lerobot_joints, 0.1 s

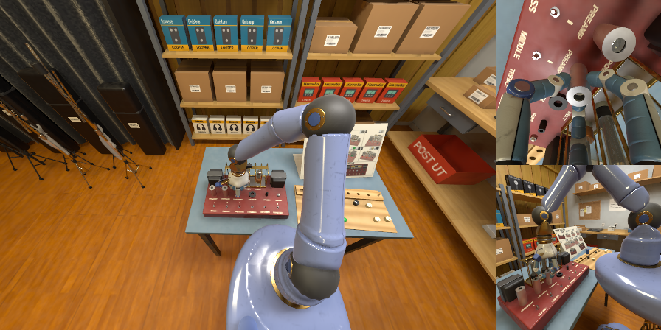R joints 8 37 43 120 -39 37 62, 403 196 105, -1 4 -100, 100 0 -1, 20, tips 0 -18 146, 17 9 146, -13 8 145. Torso joints 598. Base. Head 0 52. Camera 15 151 795, 61 0 -79, 0 -100 0
{"j1.pos": 7.7, "j2.pos": 36.9, "j3.pos": 43.5, "j4.pos": 120.3, "j5.pos": -38.7, "j6.pos": 36.9, "j7.pos": 61.5, "grip.pos": 14, "thumb_x.pos": 0.0, "thumb_y.pos": -18.4, "thumb_z.pos": 145.7, "index_x.pos": 17.4, "index_y.pos": 9.2, "index_z.pos": 145.8, "middle_x.pos": -13.5, "middle_y.pos": 8.4, "middle_z.pos": 144.8, "t1.pos": 597.5, "forward.pos": 0.0, "left.pos": 0.0, "turn_left.pos": 0.0, "pan.pos": 0.1, "tilt.pos": 52.1}

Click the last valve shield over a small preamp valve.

{"j1.pos": 8.0, "j2.pos": 36.6, "j3.pos": 43.9, "j4.pos": 120.2, "j5.pos": -38.2, "j6.pos": 37.4, "j7.pos": 61.2, "grip.pos": 4, "thumb_x.pos": 0.0, "thumb_y.pos": -2.4, "thumb_z.pos": 137.7, "index_x.pos": -3.0, "index_y.pos": -3.8, "index_z.pos": 133.7, "middle_x.pos": 4.7, "middle_y.pos": -2.1, "middle_z.pos": 133.9, "t1.pos": 597.5, "forward.pos": 0.1, "left.pos": 0.2, "turn_left.pos": 0.0, "pan.pos": 0.0, "tilt.pos": 52.1}
